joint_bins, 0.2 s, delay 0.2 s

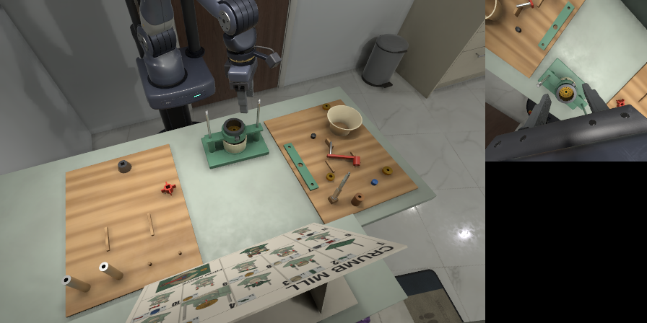R joints -18 27 74 1 72 -36, 524 161 1077, 11 6 -99, 81 -58 6, 62. Torso joints 495. Base. Camera 1039 -62 1582, -53 22 -82, 38 93 0

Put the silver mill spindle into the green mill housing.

125 131 126 129 111 146 127 128 128 128 128
